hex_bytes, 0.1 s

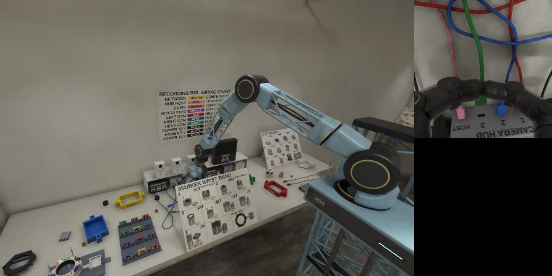R -48 784 1058, -19 98 8, -90 -14 -42, 0, tips 0 -13 158, 30 104 172, 0 9 160, -30 104 171. Base. Camera 1636, 2 39 92, 100 -5 0

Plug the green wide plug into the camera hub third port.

7E98028098007EB7F6FFF8008008008007EB80C8007ED7FA8007EA80D800800800
